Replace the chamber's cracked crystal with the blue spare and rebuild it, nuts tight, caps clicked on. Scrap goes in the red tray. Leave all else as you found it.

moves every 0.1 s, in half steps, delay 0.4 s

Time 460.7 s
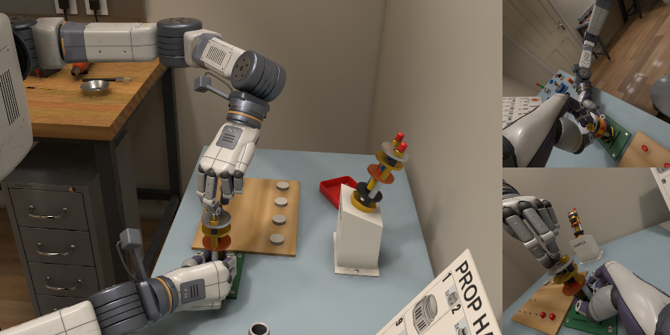C530 R483653437515536592599488488008t522530624i517563625m506543572r490540565l479539558e380638355 L484628444499600499531501595014t514468624i524438625m506439626r490457555l478458550e460584539

L504502498498420501500r500502505l500502504
L503504496500420500500r500501507l501502506e490448480
L503502496501418502500i500499500e502492477
L503502496501412502500r500500504l501500504e510518466
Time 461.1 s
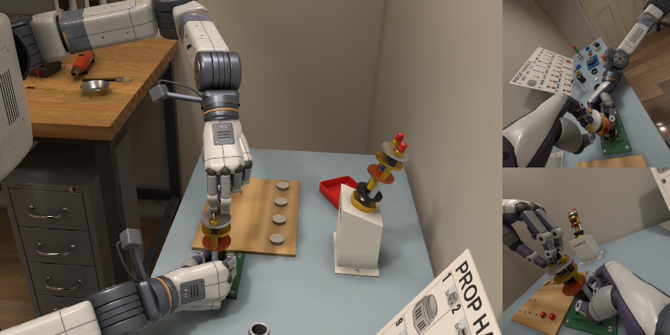C530 R483653437515536592599488488008t522530624i517563625m506543572r490540565l479539558e380638355 L483628444501600498471502596015t514468624i524438625m506438626r490458557l478459552e457569547

L505502497500402500500l500500502
L504504495500394500500r500500502
L504502495500386500500l500500501
L504502495500388500500e491488395
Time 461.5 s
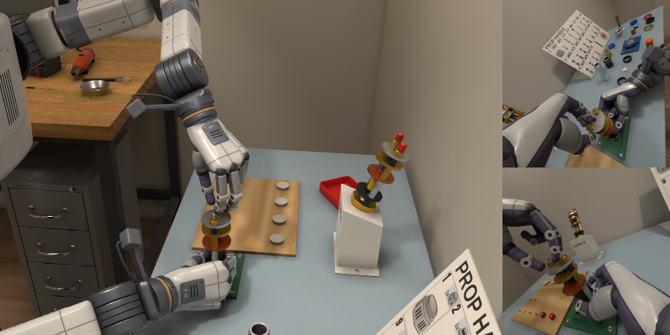C530 R483653437515536592599488488008t522530624i517563625m506543572r490540565l479539558e380638355 L483628444501600499424502565016t515469624i524438625m506438626r490459564l479461558e457565542

L504504495500394500500
L505506497503406501500t500496500i500505500m500505500e494532413
L504508498501426502500e502560438
L502510499501446502500t500496500i500505500m500506500e502556456
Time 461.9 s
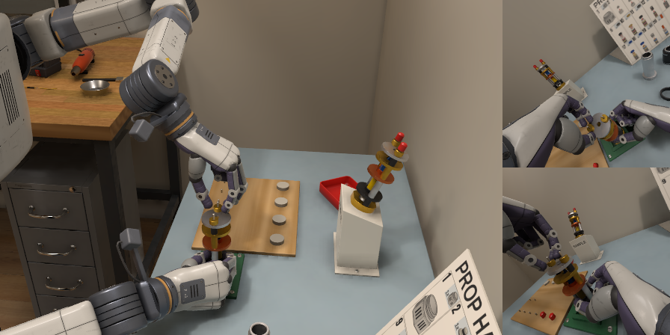C530 R483653437515536592599488488008t522530624i517563625m506543572r490540565l479539558e380638355 L483628443502600499400502496016t515469624i524437625m506438626r490459566l478461559e457563525

L504506500501470502500t500496500i500506500m500506500
L504506498503490501500t500501500i500505500m500501499
L504504498501512502500t500497499i499502499m500502498
L504506498501530502500t501491497i499502498m500504497r500500498l500500498
